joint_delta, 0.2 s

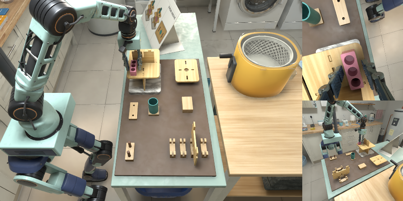R joints -14 31 41 103 -24 55 -26, 366 341 166, 0 0 -100, -100 -1 0, 46. Torso joints 329. Base. Camera 515 -478 953, -6 61 -79, 100 3 -5

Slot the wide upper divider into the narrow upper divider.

R517475514482523538476500 B500500500
